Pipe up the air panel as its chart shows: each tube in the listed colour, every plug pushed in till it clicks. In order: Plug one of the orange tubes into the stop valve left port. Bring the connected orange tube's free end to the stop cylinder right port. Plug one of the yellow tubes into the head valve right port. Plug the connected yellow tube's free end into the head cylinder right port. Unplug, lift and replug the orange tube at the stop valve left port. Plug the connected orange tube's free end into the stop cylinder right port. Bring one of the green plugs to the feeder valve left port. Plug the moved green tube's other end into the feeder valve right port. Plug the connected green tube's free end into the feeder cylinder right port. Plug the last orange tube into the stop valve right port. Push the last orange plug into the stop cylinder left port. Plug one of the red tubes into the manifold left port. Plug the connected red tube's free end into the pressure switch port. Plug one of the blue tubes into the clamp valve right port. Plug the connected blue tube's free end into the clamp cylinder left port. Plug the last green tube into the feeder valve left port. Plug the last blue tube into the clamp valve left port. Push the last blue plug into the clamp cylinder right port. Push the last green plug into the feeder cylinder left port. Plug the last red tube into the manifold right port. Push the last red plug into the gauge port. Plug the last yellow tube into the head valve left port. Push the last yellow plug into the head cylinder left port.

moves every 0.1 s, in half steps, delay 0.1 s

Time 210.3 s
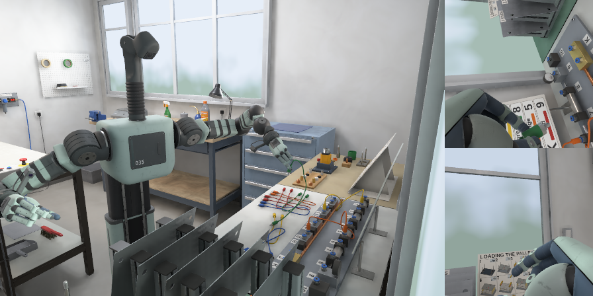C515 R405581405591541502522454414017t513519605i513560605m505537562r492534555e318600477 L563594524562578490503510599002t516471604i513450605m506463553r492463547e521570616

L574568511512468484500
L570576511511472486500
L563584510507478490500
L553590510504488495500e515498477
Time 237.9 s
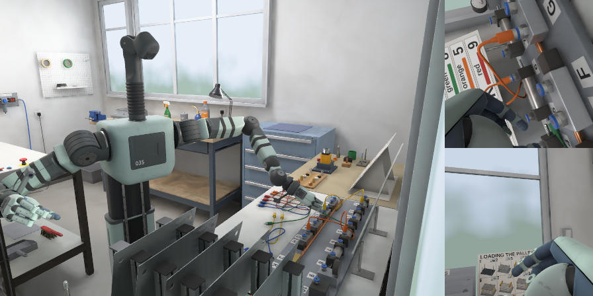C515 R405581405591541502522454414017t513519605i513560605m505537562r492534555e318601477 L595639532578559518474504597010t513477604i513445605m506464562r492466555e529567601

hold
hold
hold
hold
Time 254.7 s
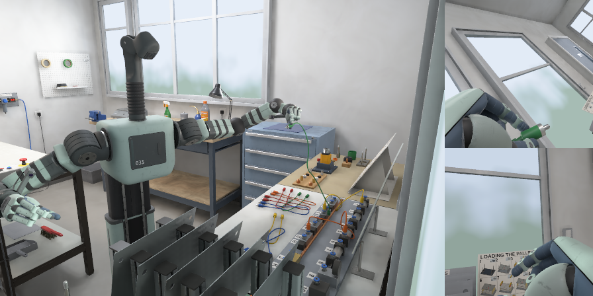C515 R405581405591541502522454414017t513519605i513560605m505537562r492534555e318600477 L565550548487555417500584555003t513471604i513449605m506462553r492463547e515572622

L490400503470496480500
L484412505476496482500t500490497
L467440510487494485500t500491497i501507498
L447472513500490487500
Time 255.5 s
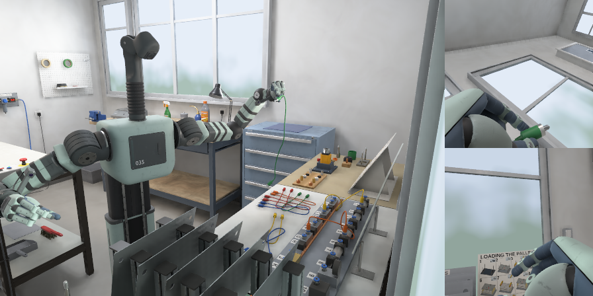C515 R405581405591541502522454414017t513519605i513560605m505537562r492534555e318601477 L551532551508547412514587548002t513471604i513449605m506462553r492463547e510578627

L415556513528480486500t501485495i503515495
L430562509527482488500t502483494i503516494e466532515
L461568498526484489500i503517493
L495570486524486491500
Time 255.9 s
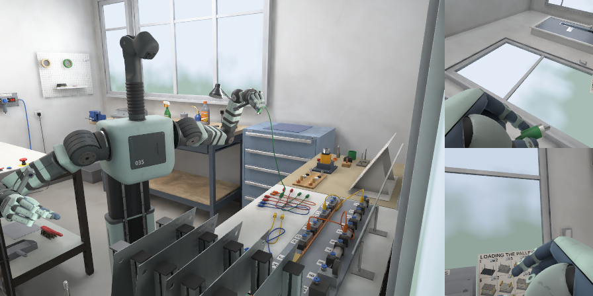C515 R405581405591541502522454414017t513519605i513560605m505537562r492534555e318600477 L533544554526562426513574566002t512470604i514449606m506462553r492463547e501587632

L529572475526484489500
L553574467527482488500t501485494i501514495
L562574462530480487500t501487495i501512496
L563574460530480487500t501485494i502514495
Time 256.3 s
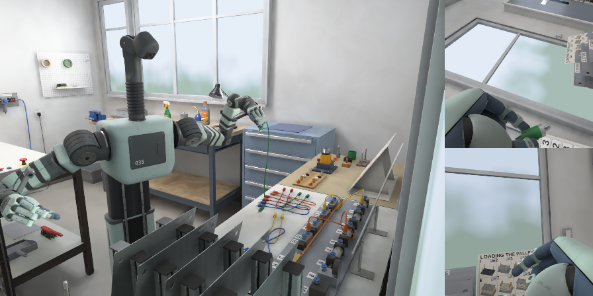C515 R405581405591541502522454414017t513519605i513560605m505537562r492534555e318600477 L538561550540572443509558581002t512470604i514450605m506462553r492463547e499587633

L563572460528480486500t502483494i503516494
L564574463528480486500t502483493
L565574461528478486500
L566574460528478486500i502517493
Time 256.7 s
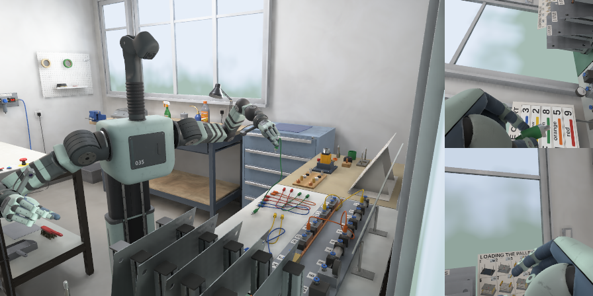C515 R405581405591541502522454414017t513519605i513560605m505537562r492534555e318600477 L553577542554578467500538592001t513470604i514449605m506462553r492463547e504581631

L566574460528478486500
L565576461528480486500
L562580462528480486500
L558584464528480486500
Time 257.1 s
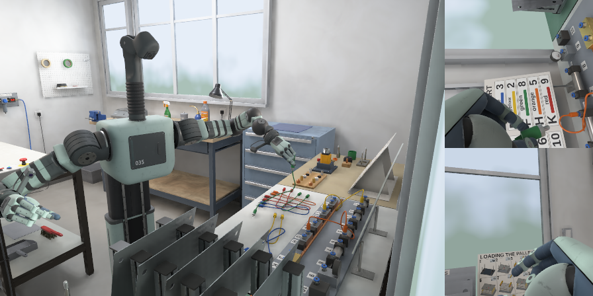C515 R405581405591541502522454414017t513519605i513560605m505537562r492534555e318600477 L570596533566575497486515598001t513470604i513449605m506462553r492463547e517570620

L554588466524482488500
L549592469517486491500
L542594474509492494500
L536594480
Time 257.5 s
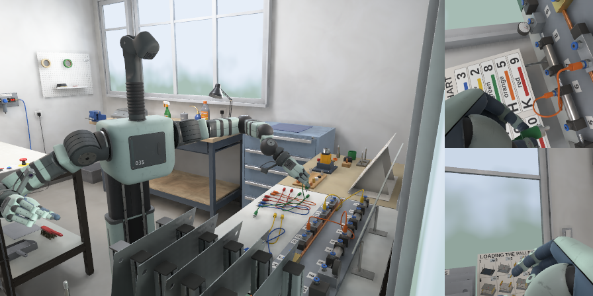C515 R405581404591541502522454414017t513519605i513560605m505537562r492534555e318601477 L580613527570569517476501597001t513470604i513449605m506462553r492463547e525567610

L527588485
L518574489
L513552493
L508534496500500500500t501486495i503514495
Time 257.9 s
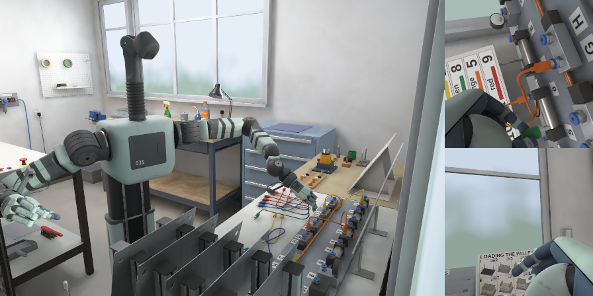C515 R405581405591541502522454414017t513519605i513560605m505537562r492534555e318601477 L587632523571568519475500597001t513470604i513449605m506462553r492463547e529568601

L504516498t501491497i502509497
Lt500492498i501508498
hold
Li501508498
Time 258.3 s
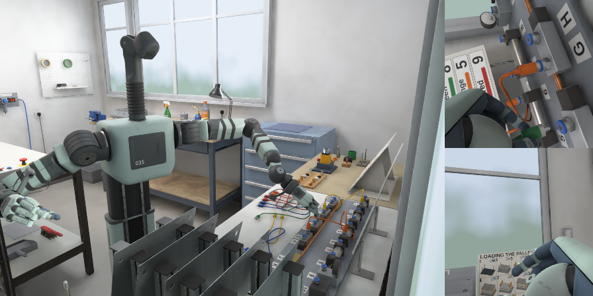C515 R405581405591541502522454414017t513519605i513560605m505537562r492534555e318601477 L588637522571568519475500597002t512470604i514449606m506462553r492463547e530569599

hold
hold
hold
hold
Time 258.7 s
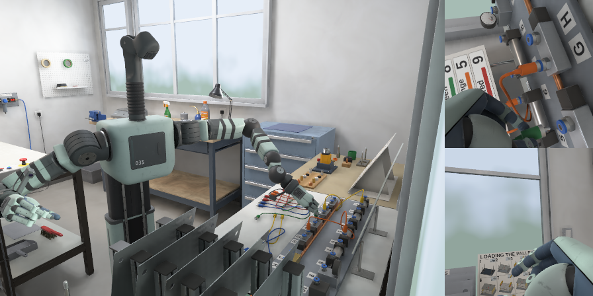C515 R405581405591541502522454414017t513519605i513560605m505537562r492534555e318601477 L588637522571568519475500597002t512470604i513448606m506462553r492463547e530569599

hold
hold
hold
hold
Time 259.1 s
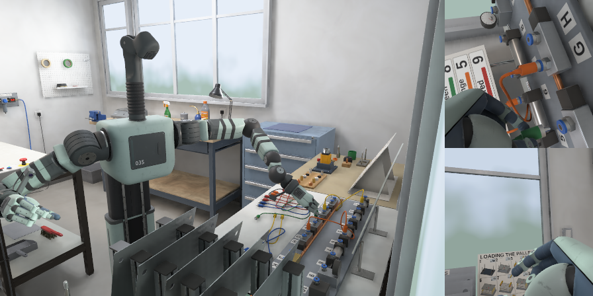C515 R405581405591541502522454414017t513519605i513560605m505537562r492534555e318601477 L588637522571568519475500597002t512470604i513448606m506462553r492463547e530569599

hold
hold
hold
hold
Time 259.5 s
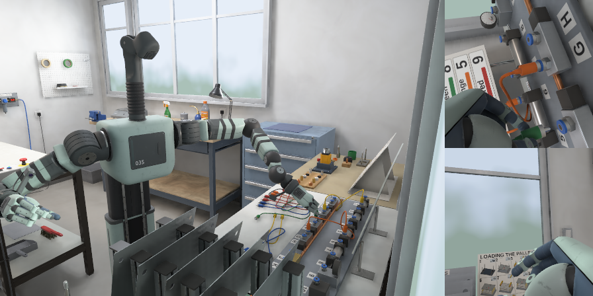C515 R405581405591541502522454414017t513519605i513560605m505537562r492534555e318601477 L588637522571568519475500597002t512470604i513448606m506462553r492463547e530569599

hold
hold
hold
hold
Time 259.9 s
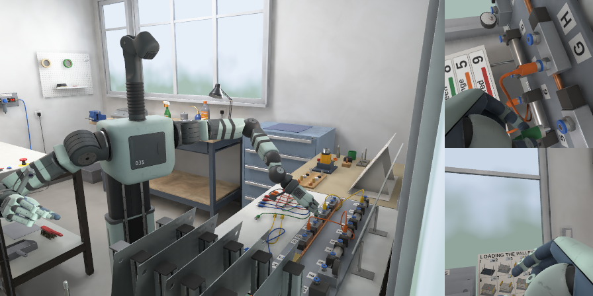C515 R405581405591541502522454414017t513519605i513560605m505537562r492534555e318601477 L588637522571568519475500597002t512470604i513448606m506462553r492463547e530569599

Lt502492497m500500501r500501500
hold
hold
hold
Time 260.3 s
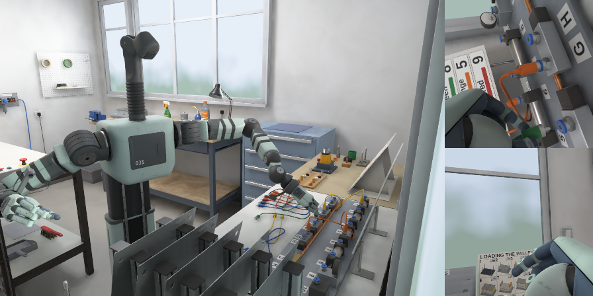C515 R405581405591541502522454414017t513519605i513560605m505537562r492534555e318601477 L588637522571568519475500597002t513470604i513448606m506462553r492464547e530569599

hold
L496504505495500496500
L497508508492500494500
L497510510490500493500
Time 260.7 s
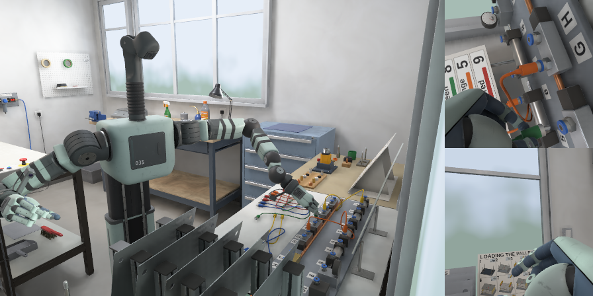C515 R405581405591541502522454414017t513519605i513560605m505537562r492534555e318601477 L588637523571568518475501597002t513470604i513448606m506462554r492464547e530570599

L498510509492500494500
L498510506495500496500
L498508503
L499508502498500499500
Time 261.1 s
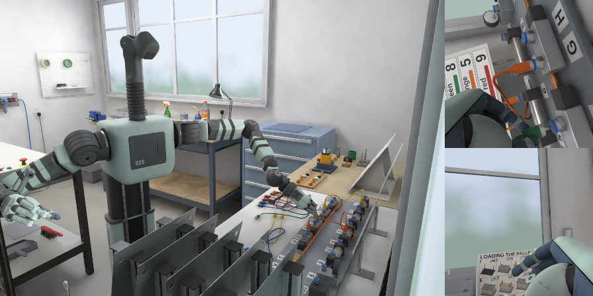C515 R405581405591541502522454414017t513519605i513560605m505537562r492534555e318601477 L588640524574566514475507596002t513470604i513448606m506462554r492464547e529571601

L498508503496500499500
L498508503496500499500
L499508504496500499500t501491497i501511496
Lt502489497i502513496m500500499
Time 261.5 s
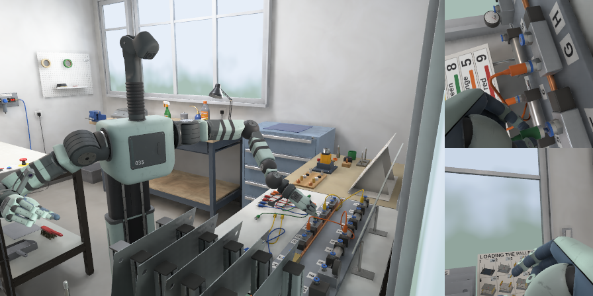C515 R405581405591541502522454414017t513519605i513560605m505537562r492534555e318601477 L587641524575565513475510596002t512469604i513448606m506462554r492464547e529572600

L499506504t502488496i502514495
Lt503486495i502515495r500499500
Lt504485494i503517493
Lt504484494i503518493
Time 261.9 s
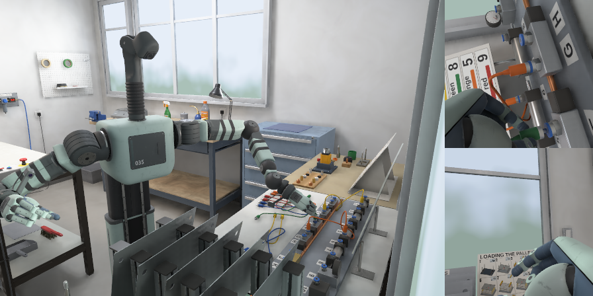C515 R405581405591541502522454414017t513519605i513560605m505537562r492534555e318601477 L587641524575565512475512596001t511469604i513449606m506462553r492464547e529572600

hold
Li503517494
hold
hold
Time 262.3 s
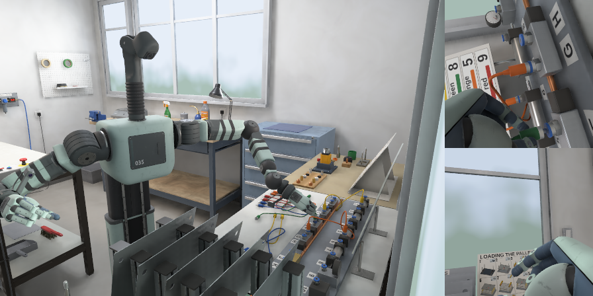C515 R405581405591541502522454414017t513519605i513560605m505537562r492534555e318601477 L587641524575565512475512596000t512468604i513449605m506462553r492463547e529572600

hold
hold
L501508506500500500500t503482492i504520491
L502512507497500500500t504475487i505527486
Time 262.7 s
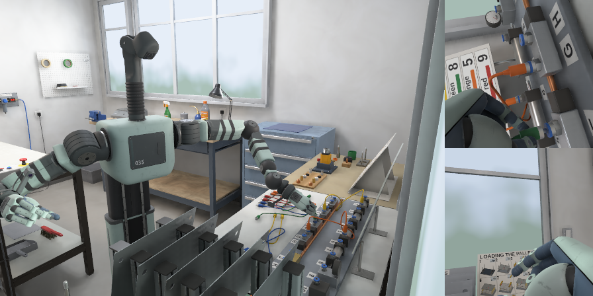C515 R405581405591541502522454414017t513519605i513560605m505537562r492534555e318601477 L587641524575565512475512596000t512468604i513449606m506462553r492463547e529572600

L502514507497500500500t505474487i506528486
L502514507497500500500
hold
L500512507
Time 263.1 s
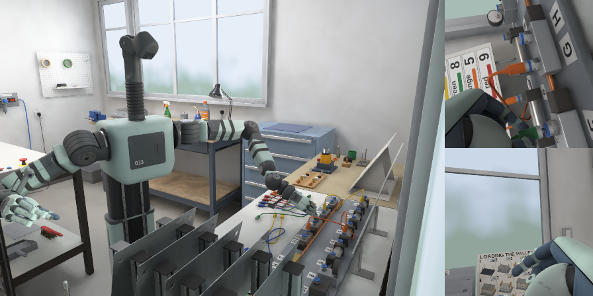C515 R404581405591541502522454414017t513519605i513560605m505537562r492534555e318600477 L588642524576565510475515596000t511468604i513449606m506462553r492463547e529573600

hold
hold
hold
hold
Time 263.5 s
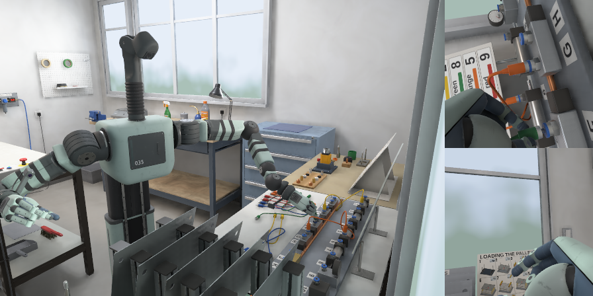C515 R404581405591541502522454414017t513519605i513560605m505537562r492534555e318600477 L588642524576565509475515596000t511468603i513448606m506462553r492463547e529573600

hold
hold
hold
hold
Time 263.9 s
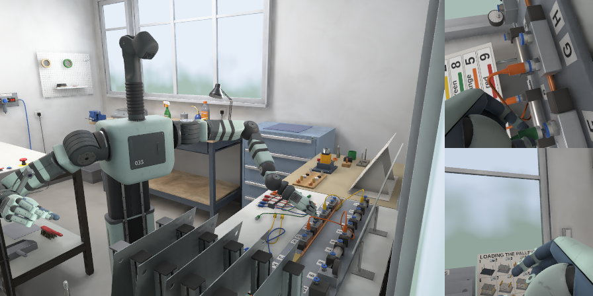C515 R404581405591541502522454414017t513519605i513560605m505537562r492534555e318600477 L588642524576565509475515596000t511468603i513448606m506462553r492463547e529573600

hold
hold
hold
L500514507500500500500
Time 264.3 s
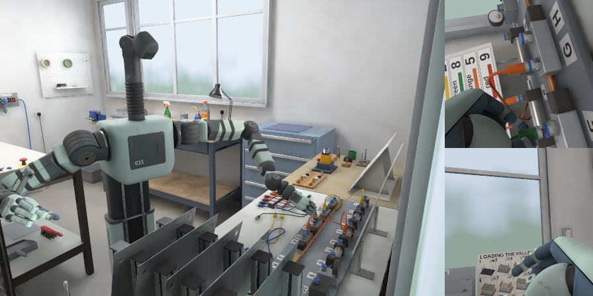C515 R404581405591541502522454414017t513519605i513560605m505537562r492534555e318600477 L588642524576565509475515596000t511468603i513448606m506462553r492463547e529573600

L501518508498500499500
L501522508497500500500
L500522510t508474487
L500522510
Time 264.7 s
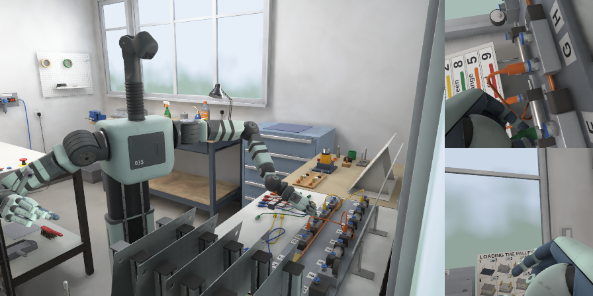C515 R404581405591541502522454414017t513519605i513560605m505537562r492534555e318600477 L588642524577564508475518595000t510468603i513448606m506462553r492463547e530573600

hold
hold
L501514508502500501500
hold
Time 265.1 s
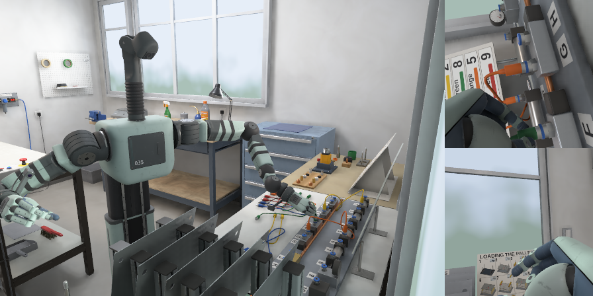C515 R404581404591541502522454414017t513519605i513560605m505537562r492534555e318601477 L588643524577564507475519595000t510468603i513448606m506462553r492463547e530574600

hold
hold
hold
hold
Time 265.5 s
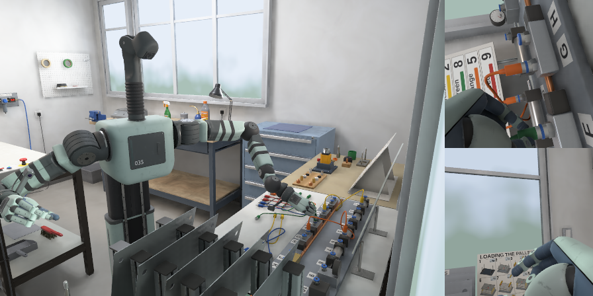C515 R404581404591541502522454414017t513519605i513560605m505537562r492534555e318600477 L588643524577564507475519595000t510467603i513448606m506462553r492463547e530574600

Lt509475487
hold
hold
hold
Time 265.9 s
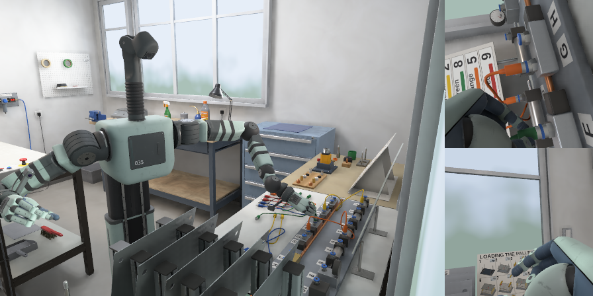C515 R404581404591541502522454414017t513519605i513560605m505537562r492534555e318600477 L588643524577564507475519595000t511467603i513448606m506462553r492463547e530574600

hold
hold
hold
hold
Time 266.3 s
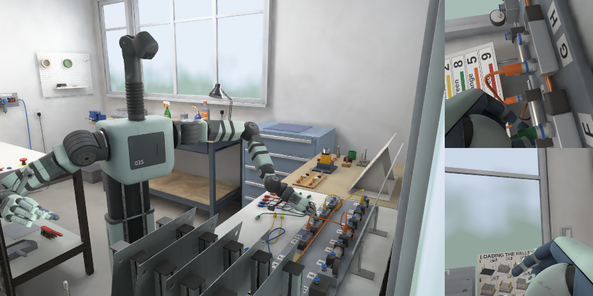C515 R404581404591541502522454414017t513519605i513560605m505537562r492534555e318600477 L588643524577564507475519595000t511467603i513448606m506462553r492463547e530574600

hold
hold
hold
hold
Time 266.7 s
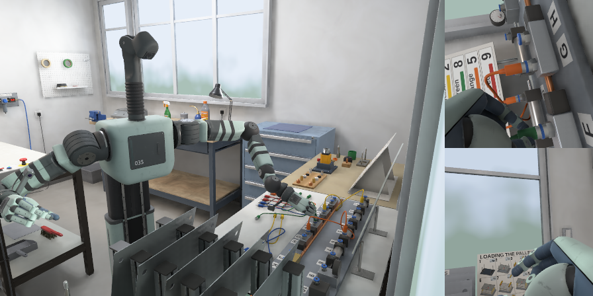C515 R404581404591541502522454414017t513519605i513560605m505537562r492534555e318600477 L588643524577564507475519595000t511467603i513448606m506462553r492463547e530574600

Lt510475487
hold
hold
hold
